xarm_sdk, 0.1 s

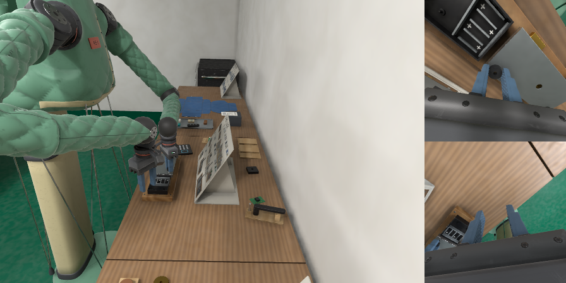R 396 -359 184, 0 0 -100, -54 -84 0, 40. L 425 -44 70, 0 0 -100, -50 87 0, 23. Base. Camera 603 -1183 745, 2 91 -42, 100 0 3
right.set_servo_cartesian([395.8, -359.0, 184.2, 180.0, -0.2, -33.0])
right.set_gripper_position(310)
left.set_servo_cartesian([424.7, -44.3, 70.0, 179.9, -0.1, -150.0])
left.set_gripper_position(180)
base.move(0.0, 0.0, 0.0)

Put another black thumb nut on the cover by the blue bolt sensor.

right.set_servo_cartesian([395.7, -359.2, 184.1, 180.0, -0.2, -33.0])
left.set_servo_cartesian([424.5, -45.5, 64.9, 179.9, 0.0, -150.1])
left.set_gripper_position(0)
base.move(0.0, -0.1, 0.0)
